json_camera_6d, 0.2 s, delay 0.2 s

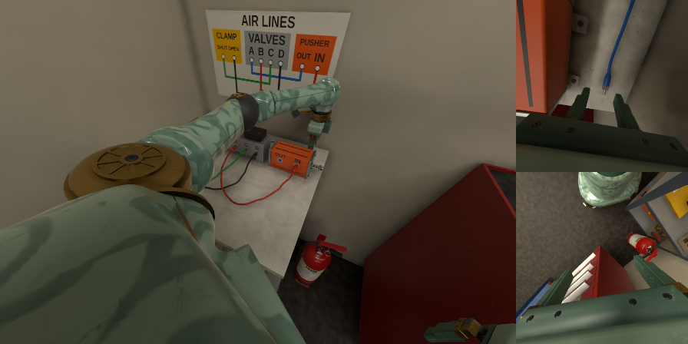R 329 311 254, 0 71 70, -52 -60 61, 110. L 219 -108 694, 4 67 74, 46 -67 58, 44. Base. Head 59 45. Camera 467, 0 -71 -70
{"right": {"position": [0.329, 0.311, 0.254], "rotation": [-0.854, 0.366, -0.370, -0.520, -0.601, 0.607], "gripper": 0.110}, "left": {"position": [0.219, -0.108, 0.694], "rotation": [-0.889, -0.316, 0.331, 0.456, -0.674, 0.582], "gripper": 0.044}, "base": [0.000, 0.000, 0.000], "head": [1.024, 0.781]}

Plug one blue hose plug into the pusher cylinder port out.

{"right": {"position": [0.329, 0.311, 0.255], "rotation": [-0.854, 0.366, -0.370, -0.520, -0.601, 0.607], "gripper": 0.110}, "left": {"position": [0.207, -0.090, 0.725], "rotation": [-0.895, -0.211, 0.394, 0.431, -0.640, 0.637], "gripper": 0.046}, "base": [0.000, 0.000, 0.000], "head": [1.023, 0.780]}
